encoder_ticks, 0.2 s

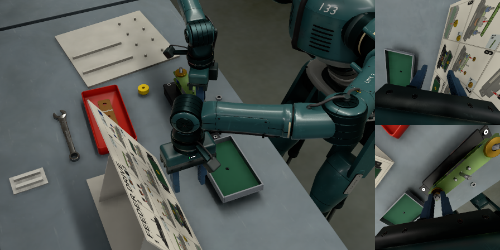R joints 106 25 -109 108 -79 74 114, 403 -59 116, -1 1 -100, -57 -82 0, 16. L joints 98 32 -98 67 -82 89 -60, 578 222 158, 0 -1 -100, 100 -8 0, 50. Torso joints 406. Base. Camera 933 973 1128, -31 -65 -69, -90 44 -2
3249,2331,808,3275,1144,2888,3340,16,3166,2415,931,2815,1118,3062,1368,50,406,0,0,2048

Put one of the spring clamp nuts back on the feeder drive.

3260,2323,794,3274,1154,2878,3646,0,3166,2415,931,2815,1118,3062,1368,50,406,0,0,2048
